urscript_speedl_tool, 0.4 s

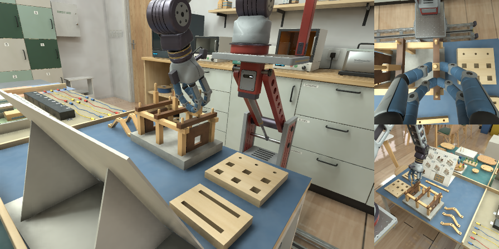R 31 176 621, 29 90 32, 73 1 -69, 7, tips 18 -12 145, 18 11 145, -18 5 145, -18 -4 145. Base. Camera 356, 1 36 93, 100 -3 0

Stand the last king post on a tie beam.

speedl(in_tool([-0.005, -0.001, 0.006, 0.00, 0.00, 0.00]), a=5)
rq_move(255)
set_thumb([0.000, 0.000, 0.000])
set_index([0.000, 0.000, 0.000])
set_middle([0.000, 0.000, 0.000])
set_ring([0.000, 0.000, 0.000])
set_base([0.000, 0.000, 0.000])
